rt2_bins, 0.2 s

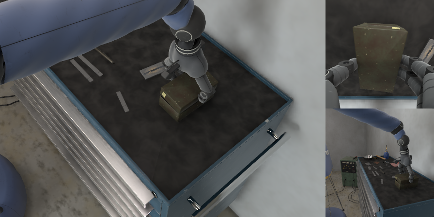R 750 -619 76, 21 4 -98, 0 100 4, 79, tips 0 -54 177, 15 47 178, -15 46 178. Camera 254 -1016 826, 42 41 -81, 75 -66 5

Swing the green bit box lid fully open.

0 128 124 132 155 128 128 148 128 128 128 128 128 128 128 127 128
